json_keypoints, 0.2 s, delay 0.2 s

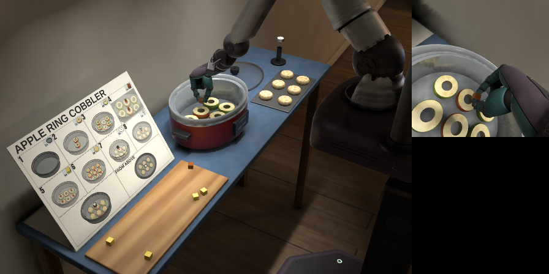R 581 -10 108, 0 1 -100, 100 5 0, 3, tips 15 34 125, 16 60 126, 6 45 65, -10 42 58, -21 41 52. Base. Camera -172 1027 890, 47 -66 -59, -82 -57 -2
{"arm": {"points": [581.8, -10.2, 228.1, 569.9, -10.1, 108.1, 592.7, -9.0, 108.0], "thumb": [15.3, 34.5, 124.6], "index": [15.6, 59.7, 126.4], "middle": [6.5, 44.8, 64.8], "ring": [-9.7, 41.5, 57.7], "little": [-21.5, 41.1, 52.2]}, "base": [0.0, 0.0, 0.000]}

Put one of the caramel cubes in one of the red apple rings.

{"arm": {"points": [581.7, -8.8, 203.3, 571.8, -8.9, 83.3, 591.8, -7.9, 83.4], "thumb": [16.1, 43.5, 122.6], "index": [17.0, 50.5, 123.8], "middle": [6.5, 44.9, 64.8], "ring": [-9.9, 41.1, 57.5], "little": [-21.2, 41.1, 52.1]}}
